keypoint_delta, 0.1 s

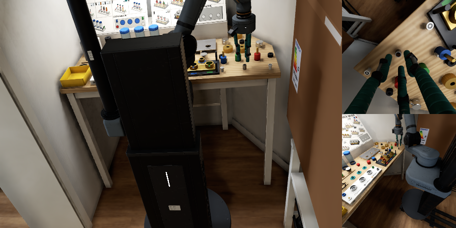R 235 747 1359, 0 100 0, -100 0 7, 34. Base. Camera 1632, -9 60 79, 99 15 0

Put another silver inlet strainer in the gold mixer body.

R500502500501501500501501500
